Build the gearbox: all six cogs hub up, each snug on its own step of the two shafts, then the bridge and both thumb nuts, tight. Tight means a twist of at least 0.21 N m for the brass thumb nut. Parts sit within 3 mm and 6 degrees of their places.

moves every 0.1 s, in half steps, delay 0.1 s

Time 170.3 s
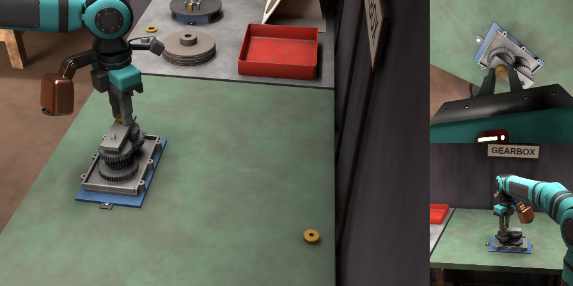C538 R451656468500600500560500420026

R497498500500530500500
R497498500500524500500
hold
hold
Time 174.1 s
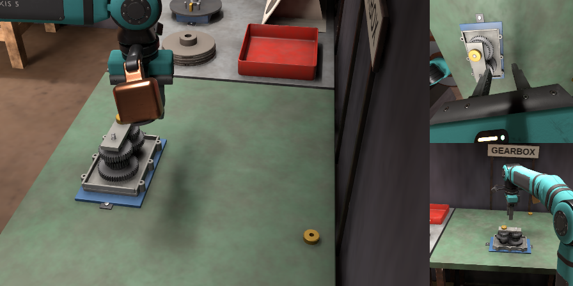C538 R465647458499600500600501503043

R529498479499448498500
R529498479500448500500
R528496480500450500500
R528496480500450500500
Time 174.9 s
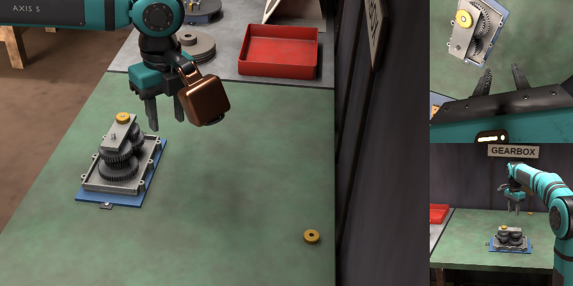C538 R475647452500600500582500557043

R528500480504450502500
R525498480505450504500
R525496480504450505500
R525498480504450505500
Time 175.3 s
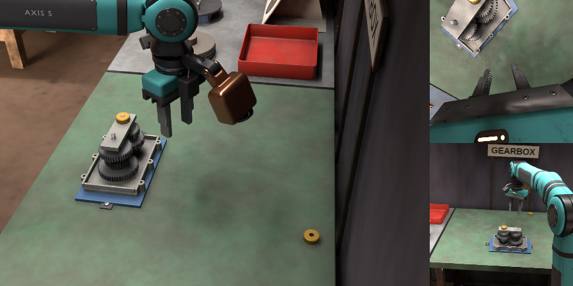C538 R480647449498600502563500578043

R528498480504450505500
R526498481504450505500
R526500481502450506500
R526502481502450506500
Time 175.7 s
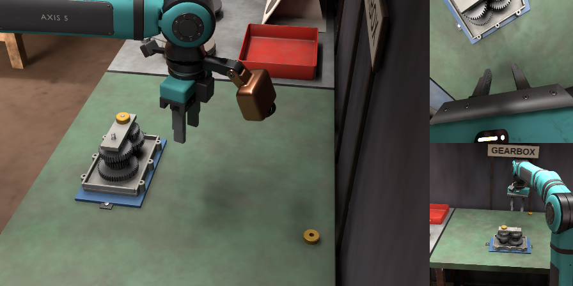C538 R485647445494600503539500592043

R523506481502448506500
R525508480502448506500
R523510481500450507500
R525510480500450507500
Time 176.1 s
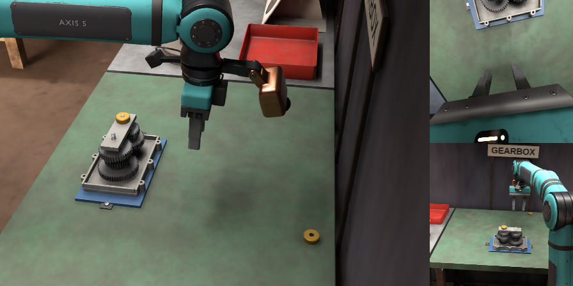C538 R489649442490599501510500599043

R525512480500450507500
R523512481500450507500
R523512481497450507500
R523512481497450507500
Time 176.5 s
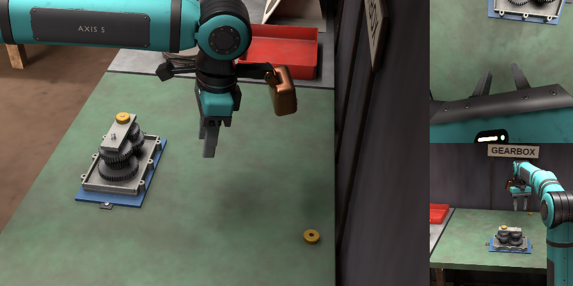C538 R493651439486599498482500598043

R525512480497450507500
R525512480497450507500
R526512479496450505500
R525510480496448505500
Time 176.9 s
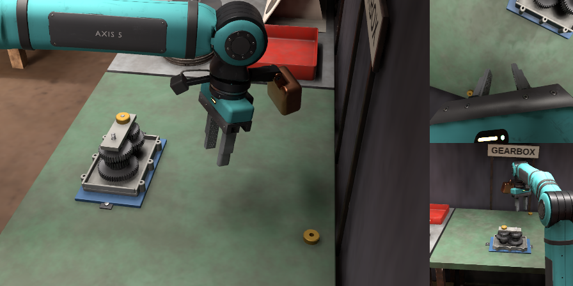C538 R498653435483598492455500589043

R525510480496448505500
R528510480496450505500
R528510480495450504500
R526510479494450505500
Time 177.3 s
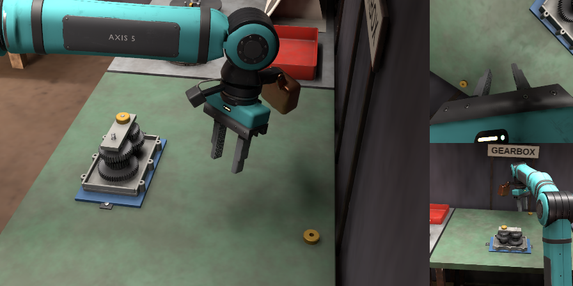C538 R502655432484598486432500573043

R526510479494450505500
R526512479494450505500
R528512480494450502500
R528510480494448502500
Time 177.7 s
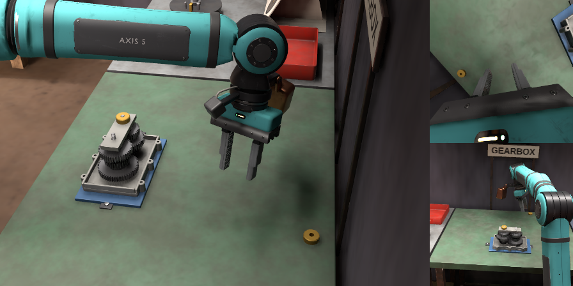C538 R507658428486597478414499551043

R528510480494448502500
R529510479494450502500
R529510479493450500500
R529510479493450500500
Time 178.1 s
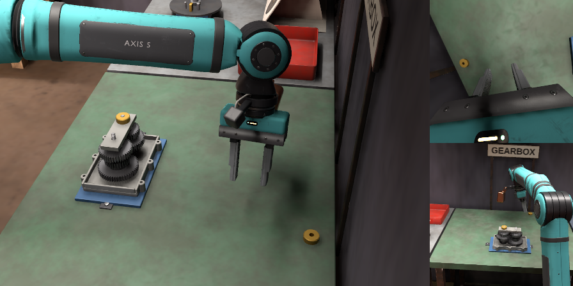C538 R512660425493596472403500524043

R529510482493450500500
R530512481492450499500
R530512481492450499500
R529510479492448499500
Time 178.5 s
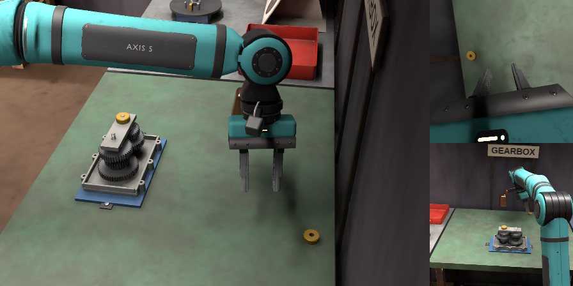C538 R517662422501594467400500496043

R530510481493448497500
R530510483493448497500
R530510483493450497500
R530510483493450497500
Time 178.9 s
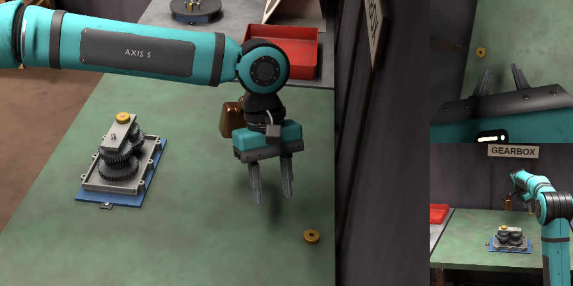C538 R523664418512593465405500467043

R530510483492450496500
R532510482494450495500
R530510483494450495500
R531510485495450494500
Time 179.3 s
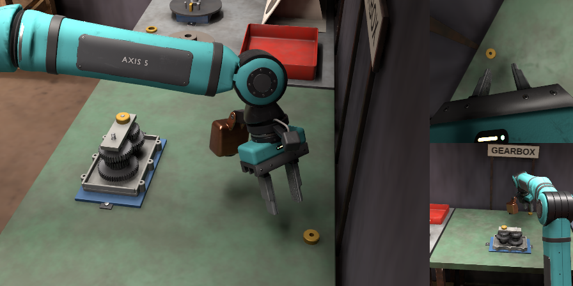C538 R528667416523591467418500442043

R529510486495450494500
R528508487496454495500
R523506488496460495500
R517504490498468497500
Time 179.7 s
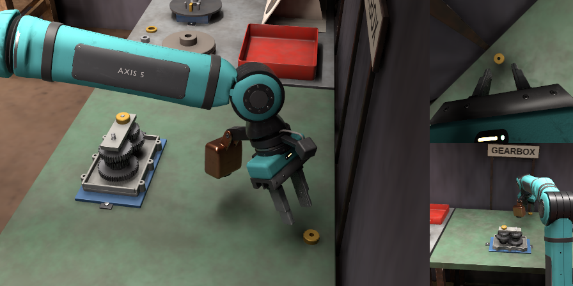C538 R533669413534590473437500422043

R513502493498476497500
hold
hold
hold
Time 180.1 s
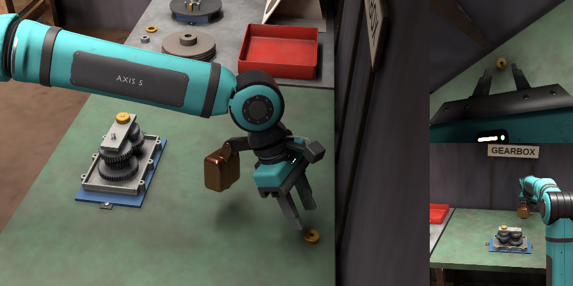C538 R536670412538589476448500415043

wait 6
R500500500500500500497
R500504500
R503510498
R505512496
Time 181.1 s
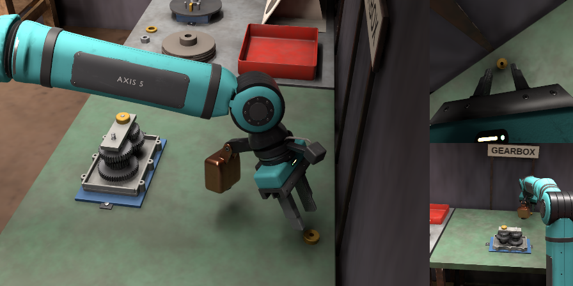C538 R536670412538589476448500415040

R506518495
R508522494
R509526491
R509526491
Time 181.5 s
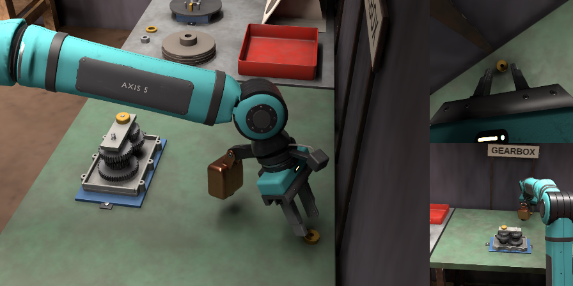C538 R537674411538589476448500415040

R507524493
R506518495
R505514496
R503510498
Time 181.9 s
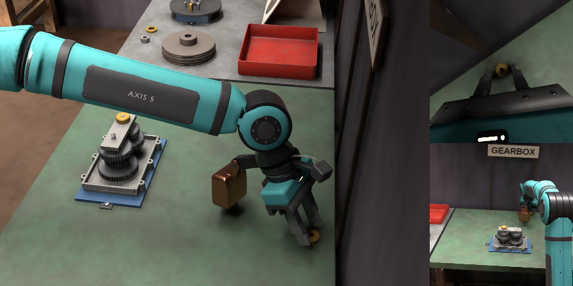C538 R539678410538589476448500415040

hold
hold
hold
R497496500500500500460
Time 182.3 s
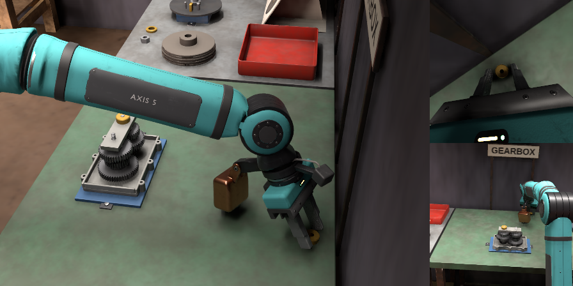C538 R539679409538589476448500415040

hold
hold
hold
R498496501
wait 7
R492484506
R487470509
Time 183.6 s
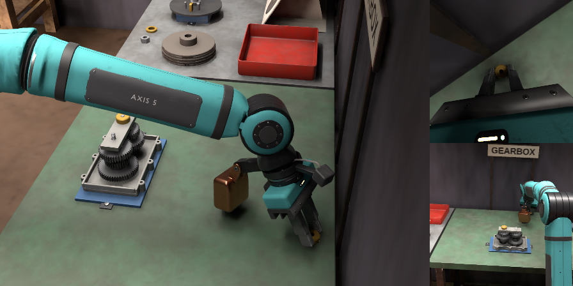C538 R540679409538589476448500415027

R476448515
R468432518
R453418527
R434414535
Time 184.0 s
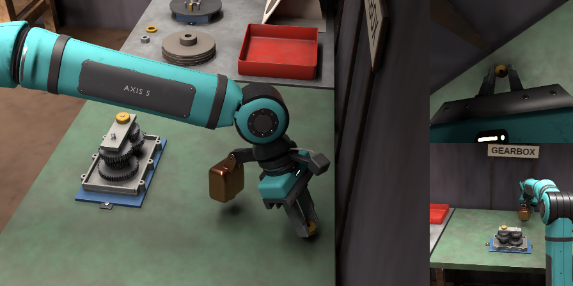C538 R537673411538589476448500415027

R414420545
R397434549
R390446552
R387452552
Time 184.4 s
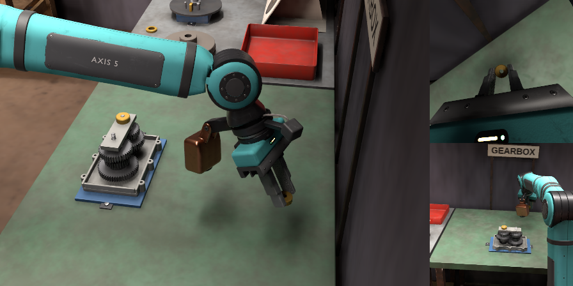C538 R525661417539589476448500415027

R385454553
R385456553
R388456553
R389456555
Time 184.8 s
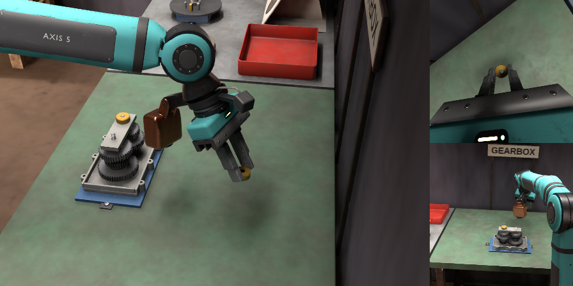C538 R507654426539589476448500415027

R388458553
R386460555
R384470554
R382480555
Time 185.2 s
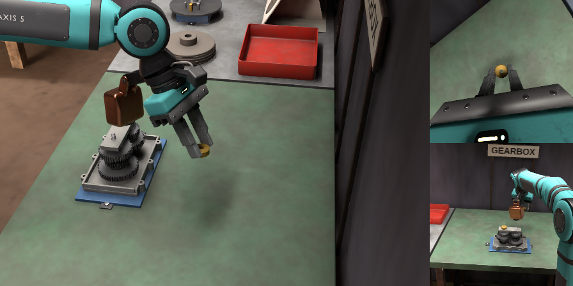C538 R489648434539589476448500415027

R381490554
R379494555
R379496555
R382498555
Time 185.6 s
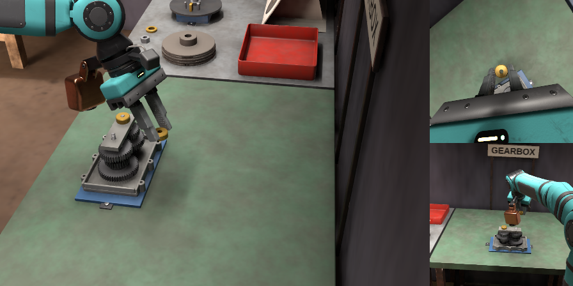C538 R471645443539589476448500415027

R395502549
R413508540
R443518526
R469528515
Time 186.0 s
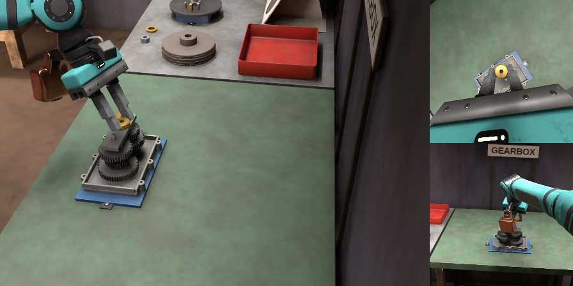C538 R453646451539589476448500415027

R486524505
hold
hold
hold
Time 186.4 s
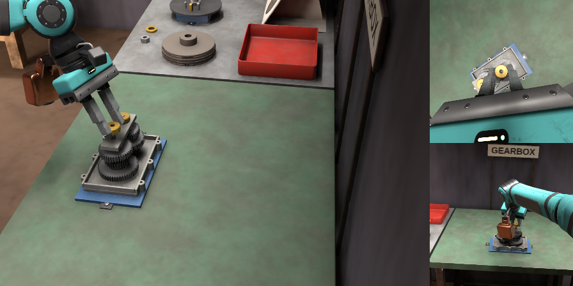C538 R450650453538589476448500415027

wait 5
R499498498
hold
hold
R497500500
R497502500
R497504500
R497504500
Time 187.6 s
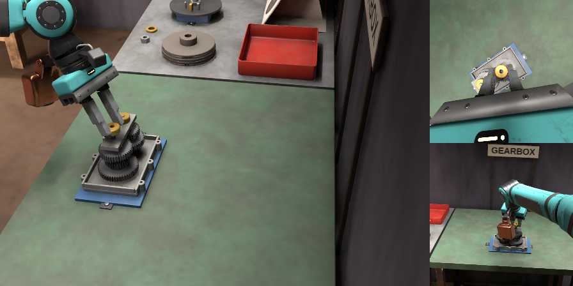C538 R449650453538589476448500415027

R499504498
hold
hold
R498498501
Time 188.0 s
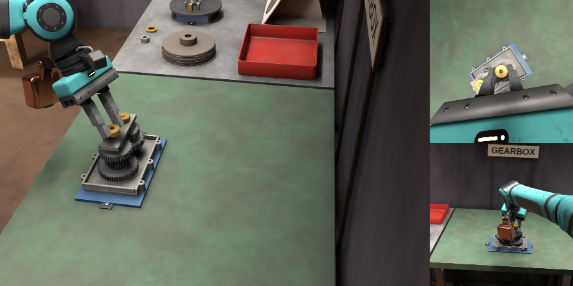C538 R449651453538589476448500415027

hold
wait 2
R497498500
R497500500
R497502500
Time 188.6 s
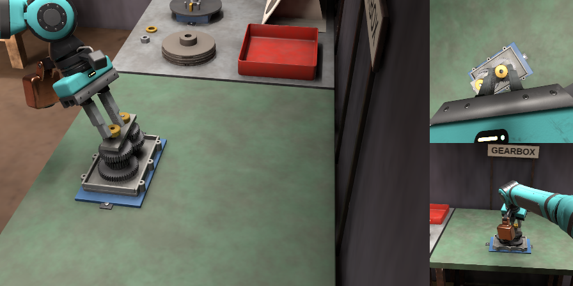C538 R449651453538589476448500415027

hold
R497502500
R497502500
R497502500
